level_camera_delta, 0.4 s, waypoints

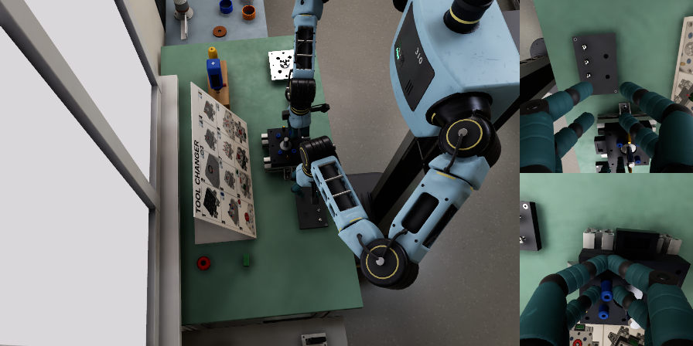R 94 1174 677, -1 100 -1, 18 -1 -98, 0, tips 19 -4 130, 19 7 130, -19 13 131, -19 -12 131. L 114 1089 443, 0 100 0, -100 0 0, 26, tips 19 21 131, 19 -21 131, -19 -21 131, -19 21 131. Base. Camera 2106, -2 91 41, 100 2 0

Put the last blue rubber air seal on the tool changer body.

R502503500500500500501t500508496i500487493m500485493r500516493 L500500500500500500501t500500499i500500500m500500500r500500500 B500500500
